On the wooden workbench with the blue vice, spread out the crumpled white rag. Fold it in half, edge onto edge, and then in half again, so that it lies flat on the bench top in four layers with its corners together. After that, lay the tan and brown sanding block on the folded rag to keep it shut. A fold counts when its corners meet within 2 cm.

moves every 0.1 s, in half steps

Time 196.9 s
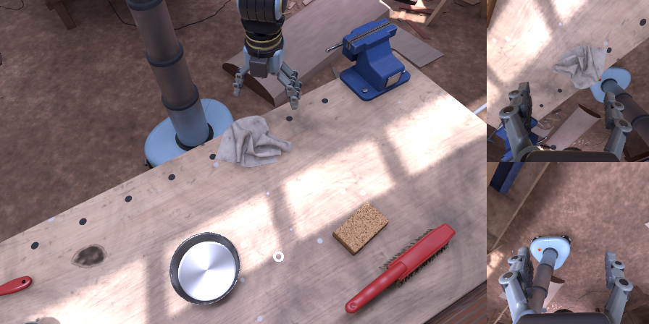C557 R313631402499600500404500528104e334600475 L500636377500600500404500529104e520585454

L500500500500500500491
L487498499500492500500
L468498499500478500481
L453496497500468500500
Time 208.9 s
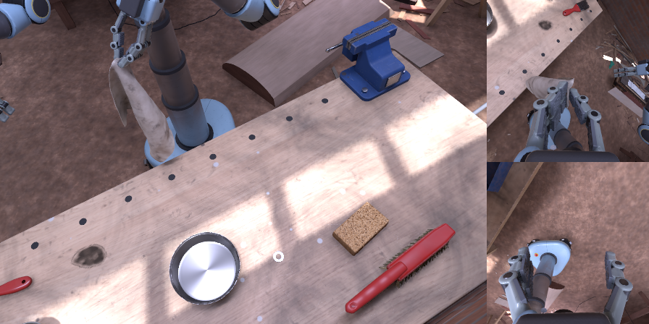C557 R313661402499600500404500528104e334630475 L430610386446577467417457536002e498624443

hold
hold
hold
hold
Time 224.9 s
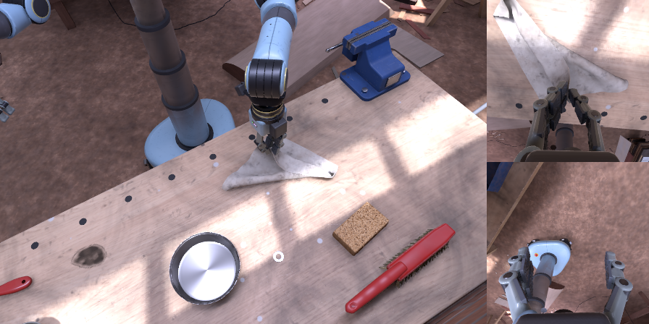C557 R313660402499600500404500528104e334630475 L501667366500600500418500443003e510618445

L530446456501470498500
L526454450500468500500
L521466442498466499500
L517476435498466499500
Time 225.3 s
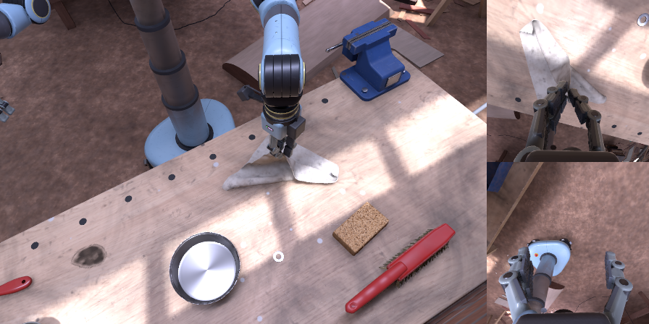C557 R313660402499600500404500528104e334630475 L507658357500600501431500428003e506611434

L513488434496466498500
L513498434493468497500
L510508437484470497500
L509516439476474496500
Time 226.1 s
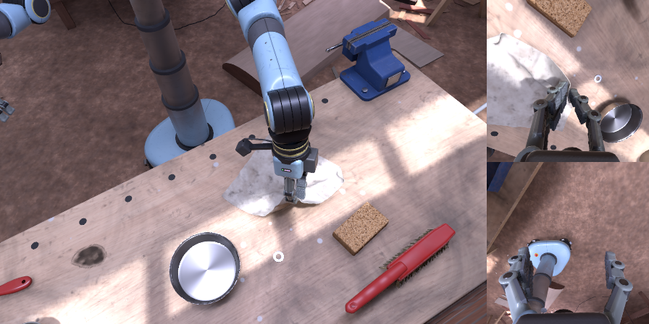C557 R313661402499600500404500528104e334630475 L512663329506597478469481407003e495603420

L505540463475480498500
L505544469477482499500
L505544474476484500500
L503546477476484500500
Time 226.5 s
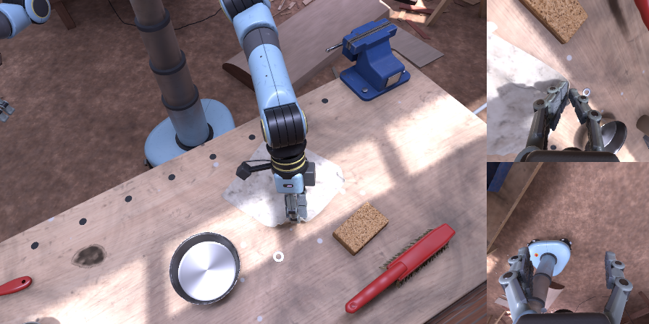C557 R313661402499600500404500528104e334630475 L513672322510593463481466408003e492605420

L503544477477484499500
L502540479480486500500
L501524487487492501500
hold
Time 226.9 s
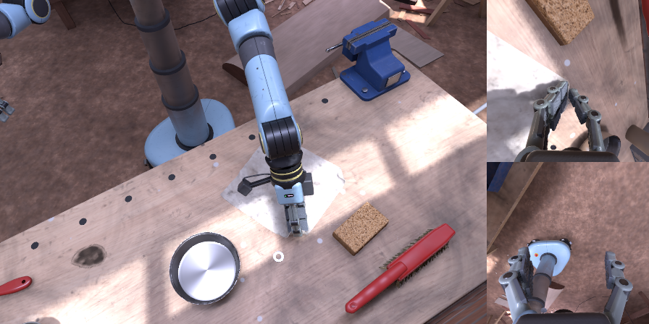C557 R313661402499600500404500528104e334630475 L513680318514587453490454412003e489605419

hold
hold
L499504502
L499508502500500500522
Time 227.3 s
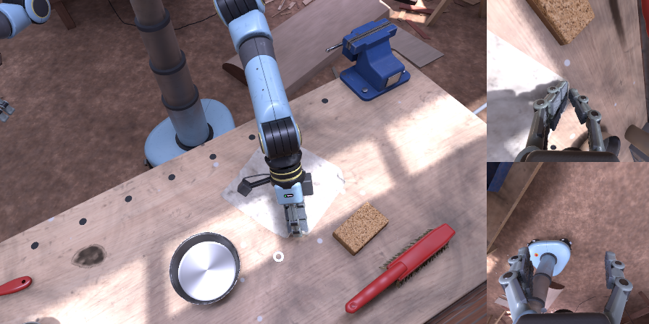C557 R313661402499600500404500528104e334630475 L513680318514587452490453412003e489606420

L500506500
L500502500
hold
hold
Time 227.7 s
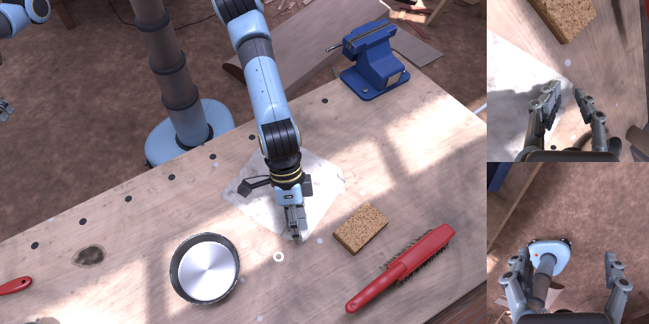C557 R313660402499600500404500528104e334630475 L513681318514587452490453412025e489605419

hold
L500496500
L500476500
L503456499
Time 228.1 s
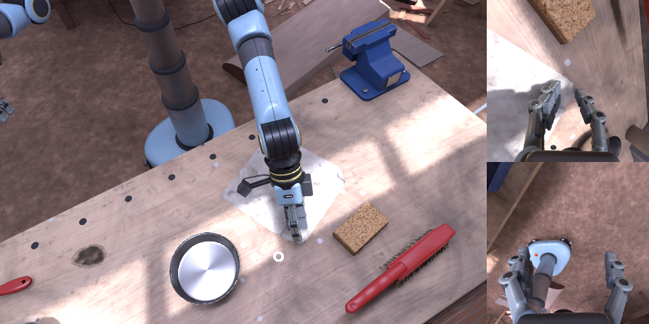C557 R313661402499600500404500528104e334630475 L513679318514587452490453412026e489606420

L508454508505508498500
L513464515511516496500
L519474521515524496500
L521484527519528495500
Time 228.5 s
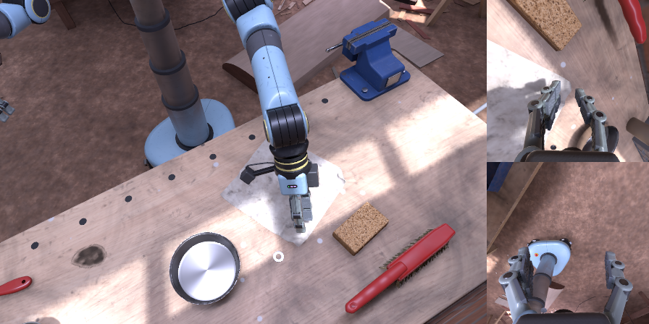C557 R313661402500600500404500528104e334630475 L516671321511590457480460411025e494607423

L524486530522530494500
L525486533522532494500
L525486533522532494500
L524488535522530494500
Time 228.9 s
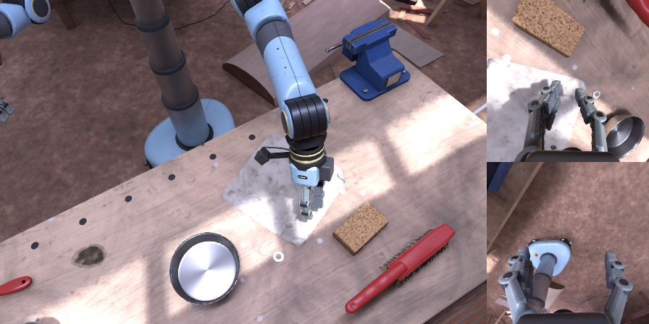C557 R313661402499600500404500528104e334630475 L521669327507595469458475413026e498603421

L525490533520530494500
L526492535520530494500
L526494535519532495500
L526494535519532495506
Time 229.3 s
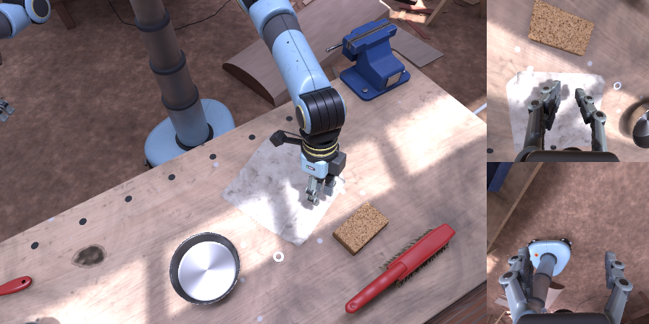C557 R313661402499600500404500528104e334630475 L526667334505598482438489422025e500599420

L527496538515534496500
L527498538509536495508
L529502539506536496500
L529504539507536499505
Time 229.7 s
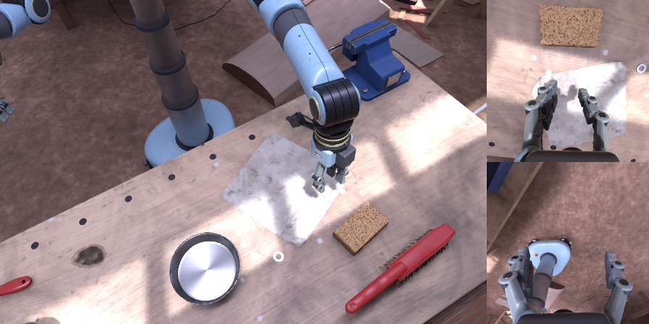C557 R313661402500600500404500528104e334630475 L532667341505599488422497438036e505600424

L527506538507538499500
L527508538505538498505
L528508541505536498500
L530508541507536499504
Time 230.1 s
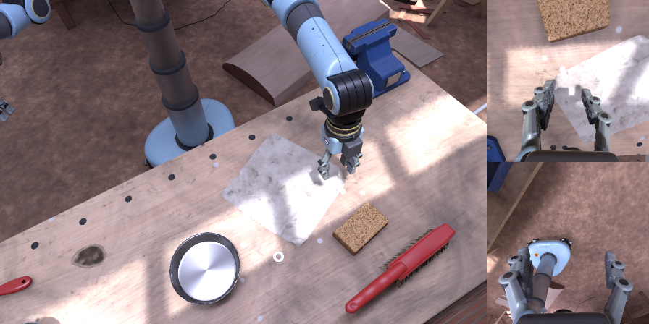C557 R313661402500600500404500528104e334630475 L538669350504600492406501465046e511603430

L526506540507536499500
L524506535504532500500
L515504522503520499500
hold
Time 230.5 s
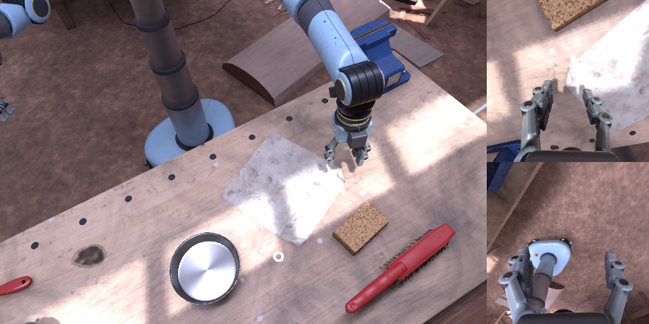C557 R313660402500600500404500528104e334630475 L543670357503600495401502487050e516603435

L499500502
hold
L500502500498500499491
L502520494492500494500
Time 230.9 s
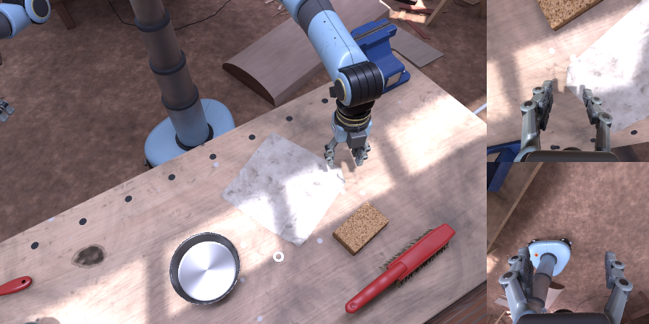C557 R313660402499600500404500528104e334630475 L543671357503600495401503487047e516604435

L504540491485500489492
L501548492487500490500
L502542496492500494500
L509530500
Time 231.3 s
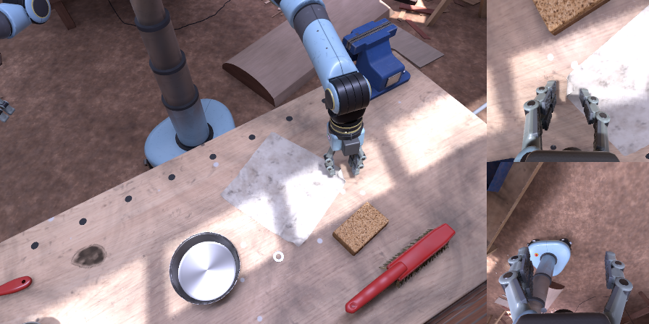C557 R313660402499600500404500528104e334630475 L544680356509599487401507487040e515608438

L519520502
L525510502
L528502506
L531498505
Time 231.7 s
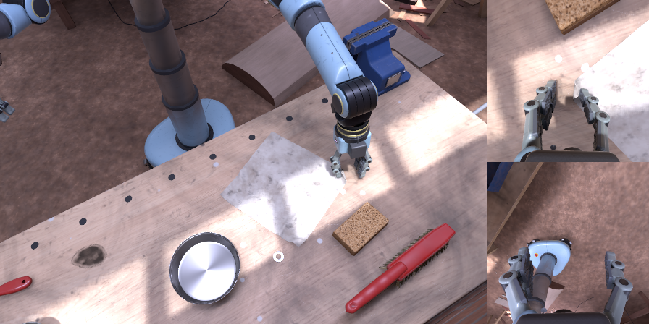C557 R313660402499600500404500528104e334630475 L549682356509599486401507487040e514606436

L533496505
L529488504
L524476504
L516462503
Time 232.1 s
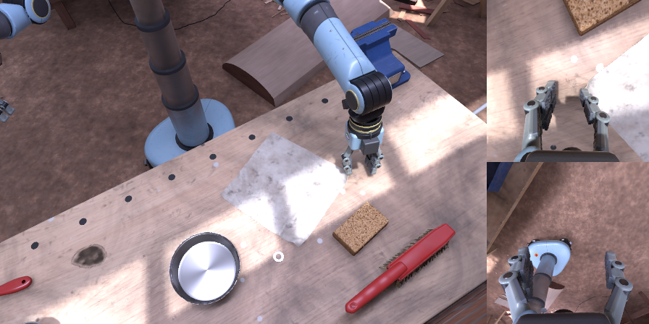C557 R313661402499600500404500528104e334630475 L555680357509599486401507487040e515603434

L507454503
L503468503
hold
L500500500
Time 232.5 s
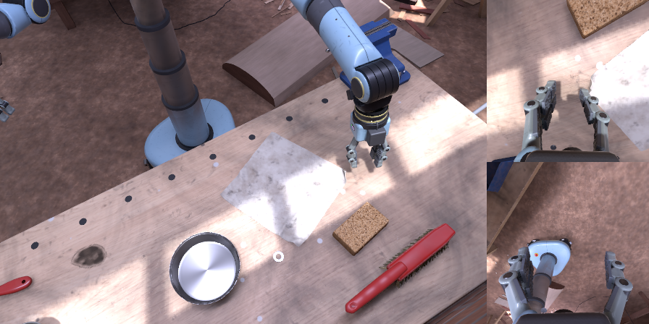C557 R313660402499600500404500528104e334630475 L556674358510599486401508487040e519602437

hold
hold
L481494514503490503497
L461488529508480508493
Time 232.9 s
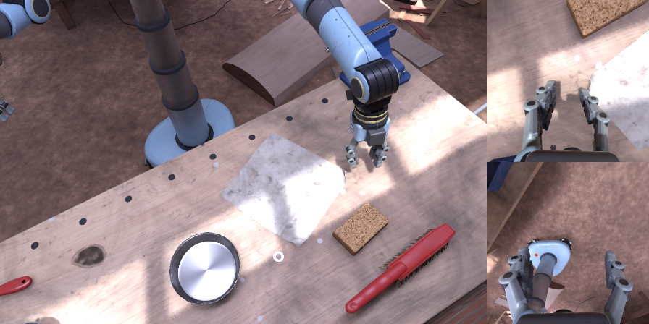C557 R313661402499600500404500528104e334630475 L554674358509599487402507484037e519603438

L445484541511474509500
L434484546512472512497
L430488546513472515500
L432492542512470512500
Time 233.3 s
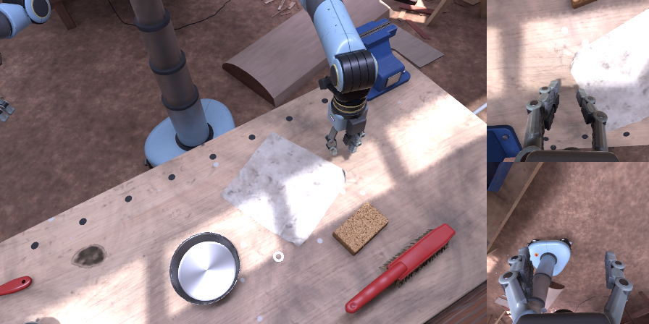C557 R313660402500600500404500528104e334630475 L542671367503600496406502465030e524605447

L434496537508468508500
L438500532502466505497
L439504530501464503500
L438506528501464503500
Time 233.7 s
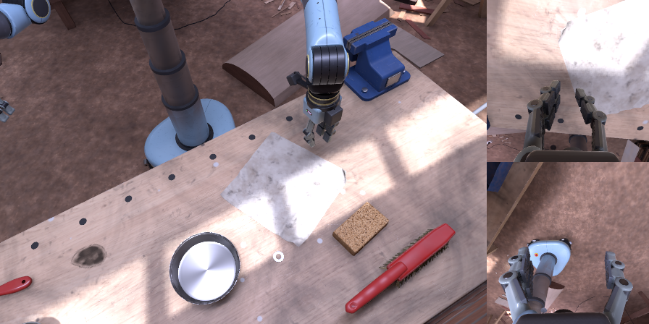C557 R313660402499600500404500528104e334630475 L528670374501600499418501443027e527606454

L434508526501464503500
L436508527501464503500
L441508526501468503500
L449506522499472502497
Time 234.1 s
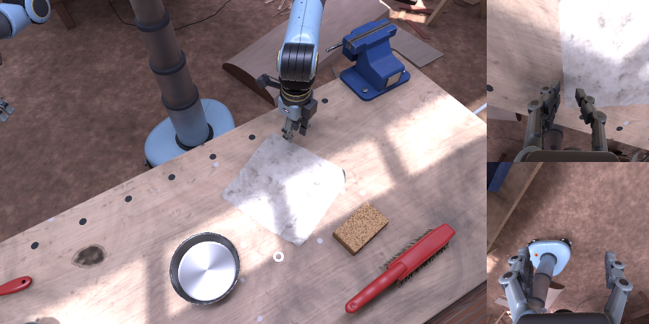C557 R313660402499600500404500528104e334630475 L515672380501600500435500424027e527609458

L468504512500484500500
hold
hold
hold
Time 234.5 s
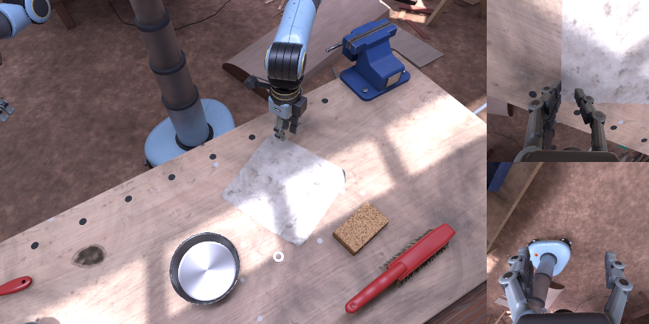C557 R313660402499600500404500528104e334630475 L511673381501600500441500420024e526611459

hold
hold
L501518503499500502500
L502538505
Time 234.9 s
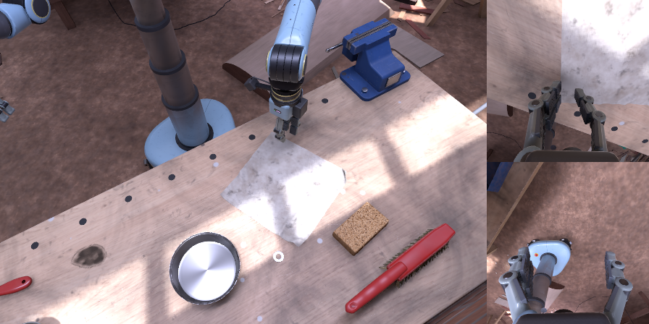C557 R313660402499600500404500528104e334630475 L511675381500600500440500420024e526611459

L502546505
L501538503500500500500
L500528500
L500518500500500500497
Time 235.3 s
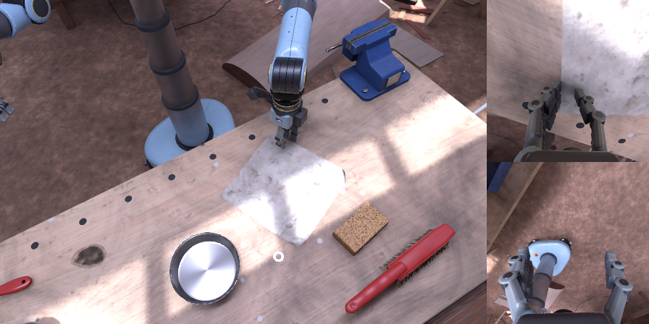C557 R313661402499600500404500528104e334630475 L512683382499600500440500420023e522616460

L498510499
L499502497500500500496
L497500497
L497500497500500500495
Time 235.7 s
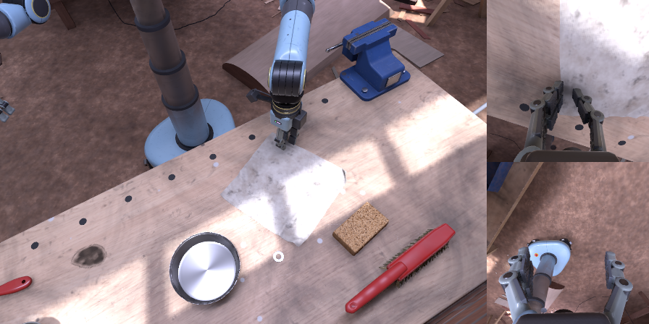C557 R313660402499600500404500528104e334630475 L511684381499600500440500420015e521617459

L497498497
L497500497500500500494
L495500496500500500494
L493500495
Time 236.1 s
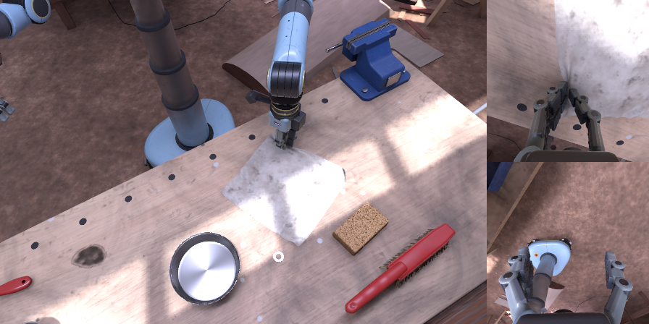C557 R313660402499600500404500528104e334630475 L510684380499600500440500420003e520617459

hold
hold
hold
L499484497
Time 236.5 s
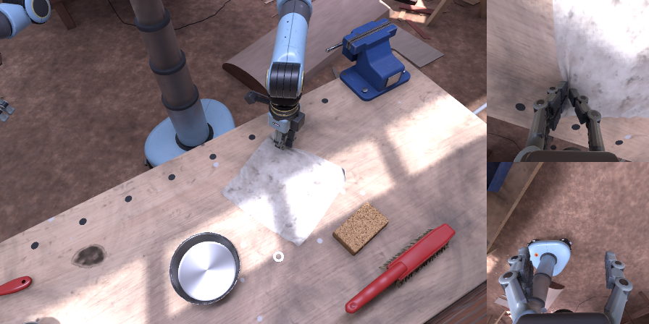C557 R313660402499600500404500528104e334630475 L510684380499600500440500420003e519618458

L496466494499500497500
L493454491
L491454490
L490458487
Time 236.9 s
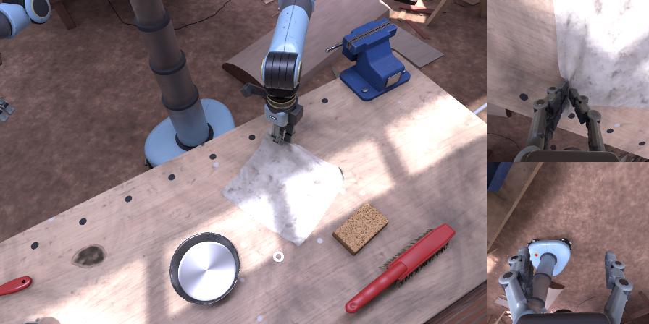C557 R313660402499600500404500528104e334630475 L509676378501600500440500420003e521615457

L490466487
L492480492
hold
hold
hold
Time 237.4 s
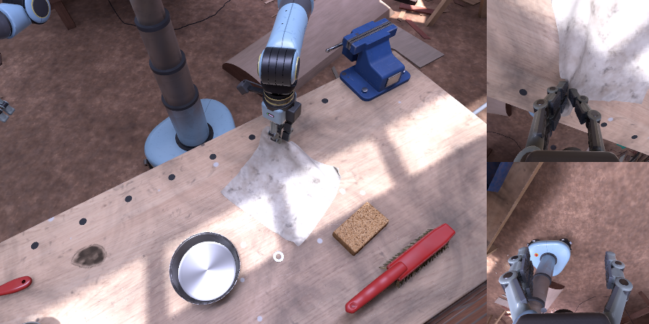C557 R313660402499600500404500528104e334630475 L507671376500600500440500420003e521615455

L490484487
L481468472
L473458458
L467460451
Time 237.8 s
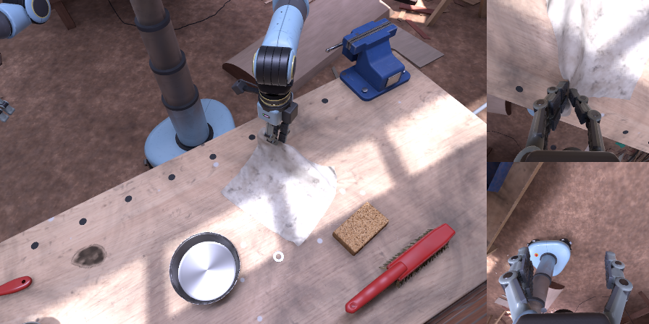C557 R313660402499600500404499528104e334630475 L504666371500600500440500420003e516615449

L463466445499500502500
L459478443
L456492440
L454504441
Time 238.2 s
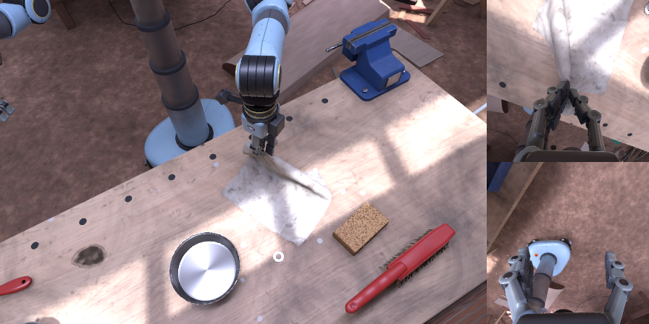C557 R313660402499600500404499528104e334630475 L497661360499600500440499420003e503617437

L455520443
L459532449
L467540460
L476542470
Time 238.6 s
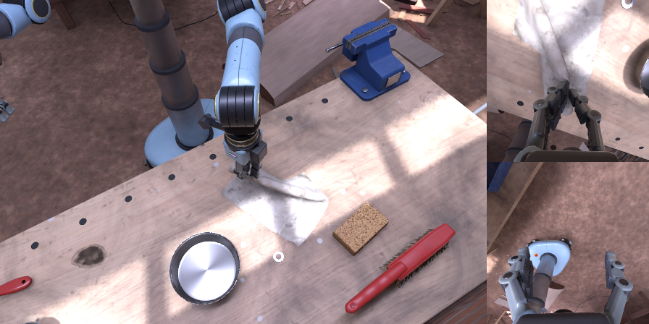C557 R313661402499600500404499528104e334630475 L487667347499600501440500420003e489615427

L481546479
L487546485
L490544489
L491540490
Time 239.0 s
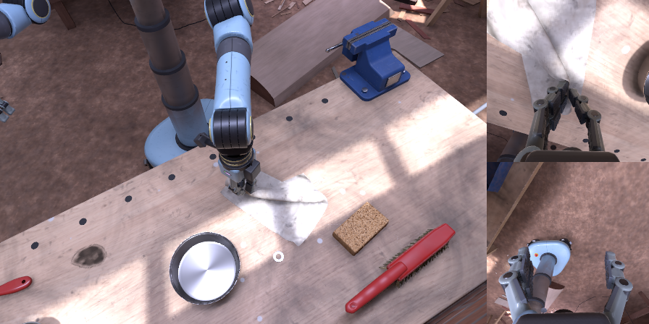C557 R313661402499600500404500528104e334630475 L483676344499600500440500420003e482613423

L496524494
hold
L501500503
hold
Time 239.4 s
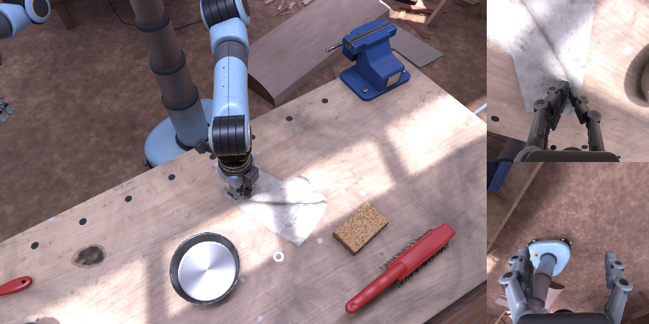C557 R313660402499600500404500528104e334630475 L483679343500600500440500420003e481613422

hold
hold
hold
hold
hold
hold
hold
L500498500
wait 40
L499508502
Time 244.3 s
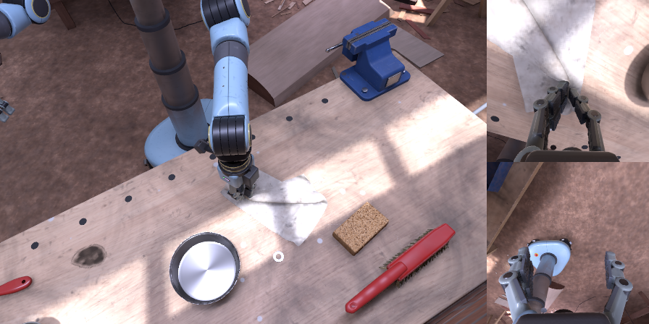C557 R313661402499600500404500528104e334630475 L483680343500600500440499420003e481613422

L497516503
L497512503
L499502502500500500527
hold
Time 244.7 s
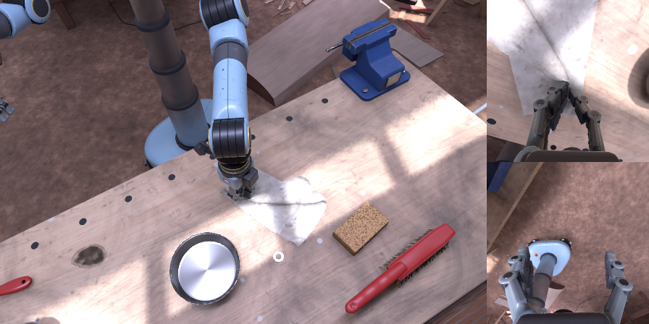C557 R313661402499600500404500528104e334630475 L482682343500600500440500420006e480613422

hold
L500500500
hold
hold
L500496500
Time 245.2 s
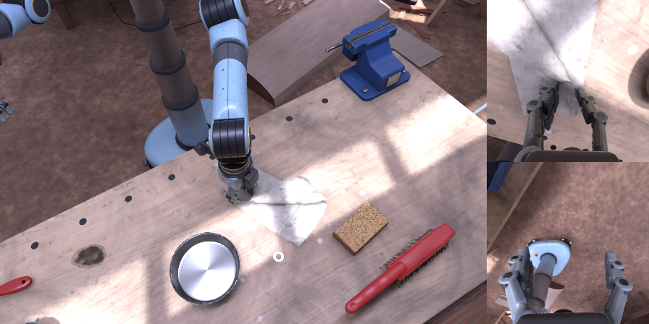C557 R313661402499600500404500528104e334630475 L482682343500600500440500420030e480613422

L500478500
L504460502
L517450505500498500500
L538450508500494500500
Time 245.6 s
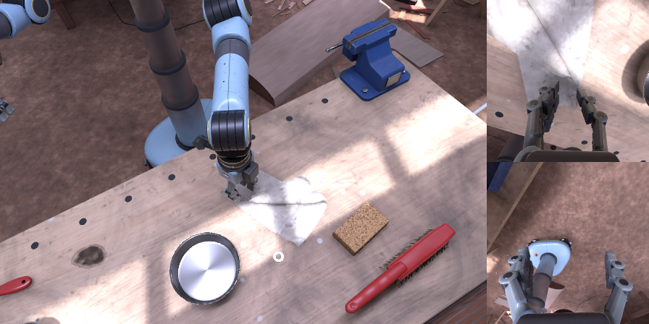C557 R313661402500600500404500528104e334630475 L484675343500600499441499420030e483613423

L564462513501490498500
L582480518503488499500
L590492524502486501500
L590498528500484500497
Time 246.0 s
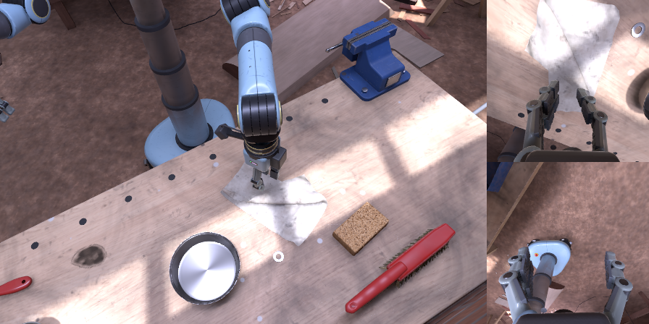C557 R313661402500600500404500528104e334630475 L499670347500600500448500415030e494612426

L586504533500484500500
L582508533500486500496
L567508527500488500500
L548504521500492500500
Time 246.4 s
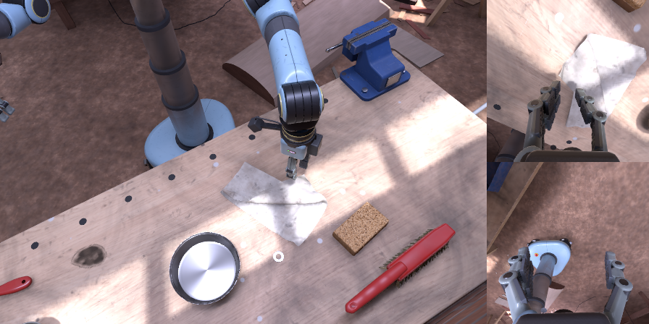C557 R313660402500600500404500528104e334630475 L515671353500600500456500410026e505611432

L524502510500496500500
hold
L499500502
hold
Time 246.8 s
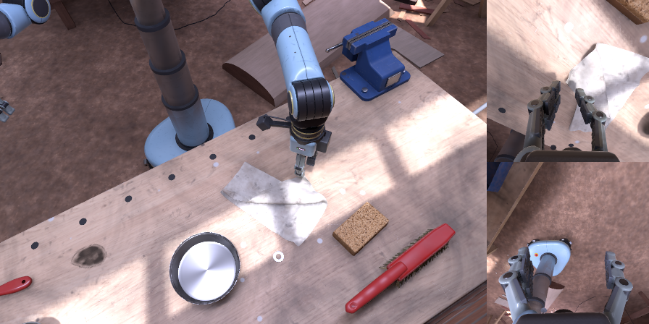C557 R313660402499600500404500528104e334630475 L520672354500600500459500409026e507610433

hold
L500518500
L499536497
L499540497
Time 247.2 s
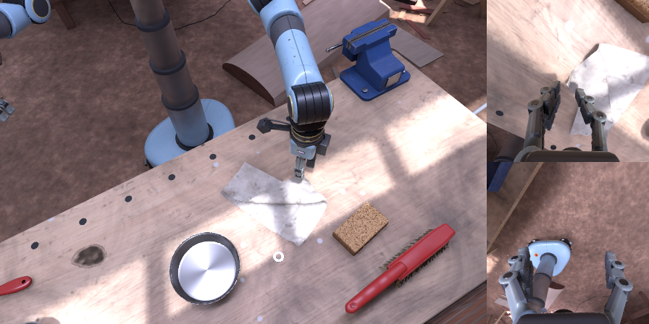C557 R313660402499600500404500528104e334630475 L520674355500600500459500409026e505611432

L501532498
L500530500
L499528502
L502516501
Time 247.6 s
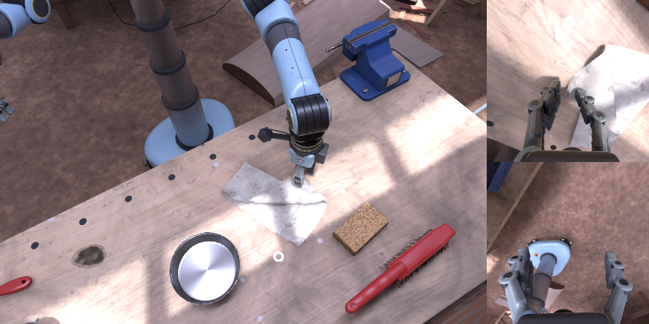C557 R313660402499600500404500528104e334630475 L519683354500600500459500409026e502611430

hold
L500498500
L499498502500500500490
hold
